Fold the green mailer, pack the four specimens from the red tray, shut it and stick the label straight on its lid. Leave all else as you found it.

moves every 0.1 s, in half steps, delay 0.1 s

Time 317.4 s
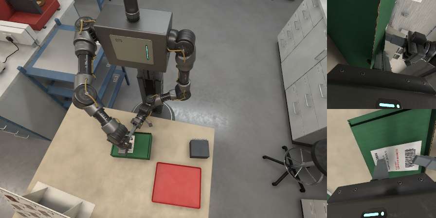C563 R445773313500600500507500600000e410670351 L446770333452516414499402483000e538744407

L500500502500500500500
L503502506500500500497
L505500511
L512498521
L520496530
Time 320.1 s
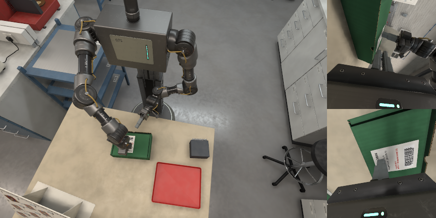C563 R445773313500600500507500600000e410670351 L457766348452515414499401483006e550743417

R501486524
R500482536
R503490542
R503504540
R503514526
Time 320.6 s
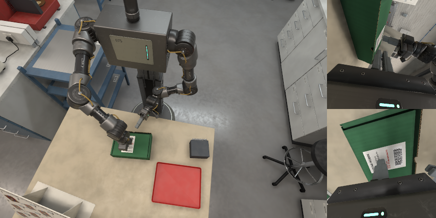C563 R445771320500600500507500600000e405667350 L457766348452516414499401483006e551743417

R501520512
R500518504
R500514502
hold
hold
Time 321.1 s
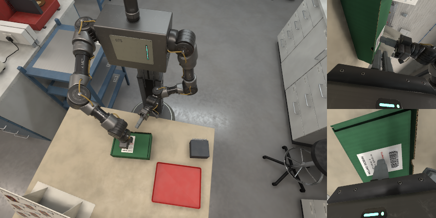C563 R446773323500600499507501600000e403669350 L457766348452515414499401483006e550743417

hold
R500510502
R500502504
R501492510
R503484524
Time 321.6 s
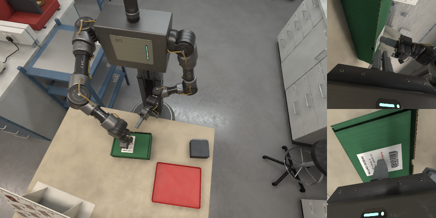C563 R446773323500600500507500600000e403669350 L457767348452516414499401483006e550743417

R504480534
R505490542
R505504540
R501516528
R500522514
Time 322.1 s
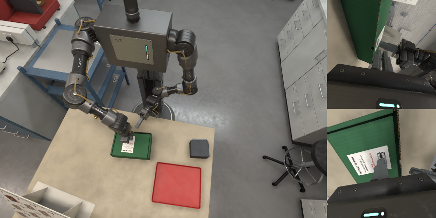C563 R447771331500600500507500600000e400668350 L457766348452516414499401483006e550743417

R500520504
R500514500
hold
hold
hold
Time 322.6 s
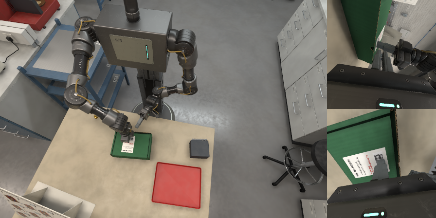C563 R446774332500600500507501600000e400670351 L457766348452515414499401483006e550743417

R504498498500500500540
R505488493500500500540
R512480479498500500540
R516478466496500500540
R524486461496500500540
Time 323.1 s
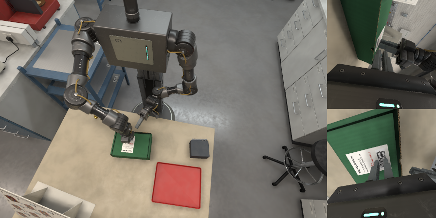C563 R448771330500600499507501600021e401669350 L457767348452516414499401483006e550743417

R526496461498500500540
R519508470500500500528
R512516480
R505522493
R502520498
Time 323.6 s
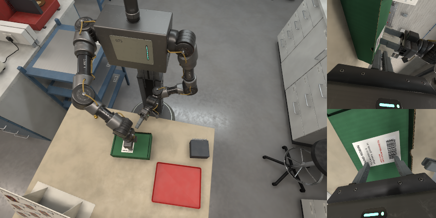C563 R453772322499600498507502600070e409669350 L458767348452516414499401483006e550743417

R498514500
hold
R492510501
R484510500
R476510501
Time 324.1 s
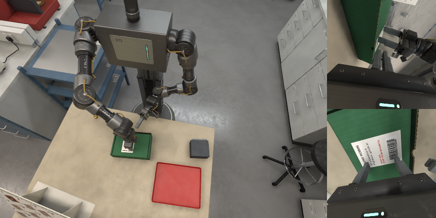C563 R453773322500600497507503600070e409671351 L458767348452515414499401483006e550743417

R468510502
R466510504
R464510504
R466510504
R468510506
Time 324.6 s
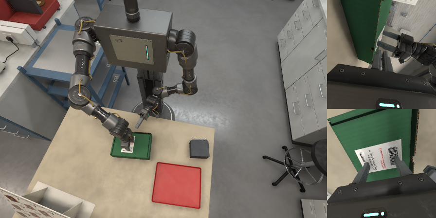C563 R447773323500600497507503600070e404670351 L457767348452516414499401483006e550743417

R472510503
R470510504
R468510504
R468510504
R474510503
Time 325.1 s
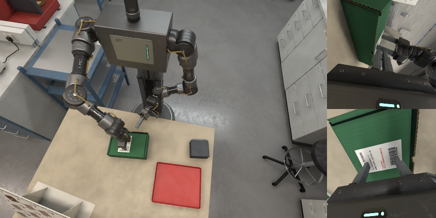C563 R442773323500600497507503600070e398670351 L458766348452515414499401483006e550743417

R480510502
hold
hold
hold
R494502501502502500540 L516486512502502500540
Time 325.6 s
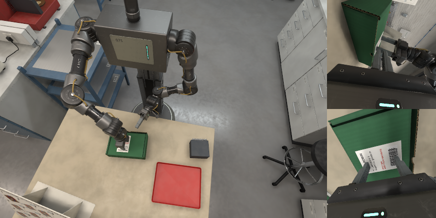C563 R440773323500600497507503600070e396670351 L458766348452515414499401483006e550743417

R496492498 L535470526504504500540
R498478498e502476496 L550464532506506499540
R498458500e491464495 L556464528506506499540
R475440507500498496500e451452498 L561468519506506499540
R445430511497498492500 L562472513506506499540
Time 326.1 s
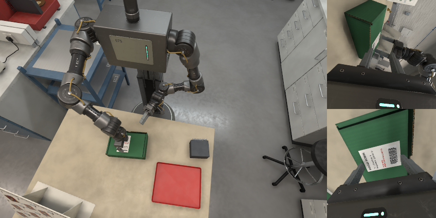C563 R439768323500600498508502600109e395666350 L468759354448519417497402479054e562739419

R423428513497500488500 L561472509504506500540e577462485
R419432516498500486500 L561472507504506500535
R416440518498500484500 L563474507504506500500
R416446520498498484500 L565478506506506499500
R410452519498498484500 L567480504506506499500
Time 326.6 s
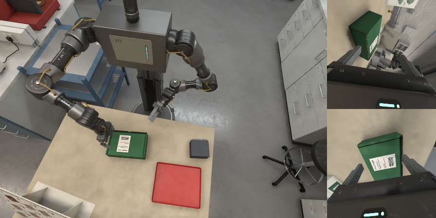C563 R418750327512599495507505600110e362652357 L485752357444524421495404474110e586727416

R408458519498498484500e391472565 L567482502504506500500
R406466519498500486500e397476568 L560486499504504500500
R408472521496500486500e408482573 L554488498504504500500
R420480519497498488500 L546490497504504500500
R437488515499498490500 L542494497502504500500
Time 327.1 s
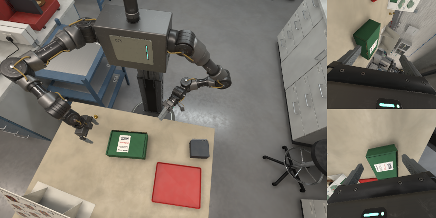C563 R395742332525597492507506600110e337647374 L500748357440528425493405470110e601713412

R465494508 L526496497
hold
hold
R500500500
hold
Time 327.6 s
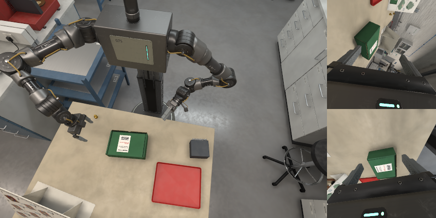C563 R391741333527596492506506600110e334647378 L503748356440528425493405470110e604710411

L500500502
hold
hold
hold
hold
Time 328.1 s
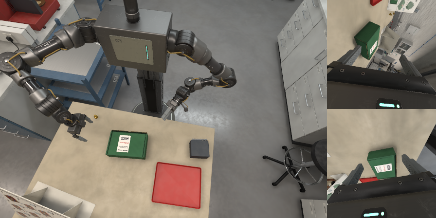C563 R391741333527596492506506600110e334647378 L503748357440528425493405470110e604710411

hold
hold
hold
hold
hold
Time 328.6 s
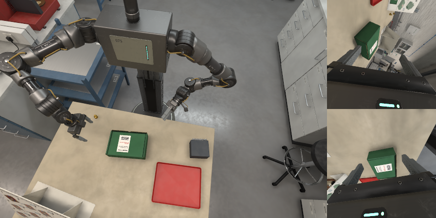C563 R391741333527596492506506600110e334647378 L503748357440528425493405470110e604710411

done
